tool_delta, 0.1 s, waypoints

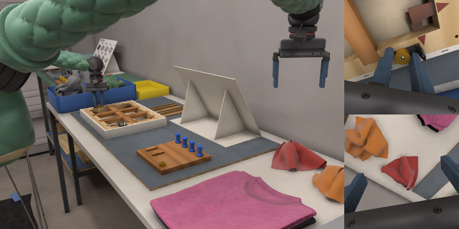R 340 208 901, 0 100 0, -98 0 19, 110. L -406 465 1705, 0 100 0, -100 0 7, 25. Base. Camera 530, -1 30 95, 100 4 0

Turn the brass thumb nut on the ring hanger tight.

R500500500 L502499480500500499499 B500500500
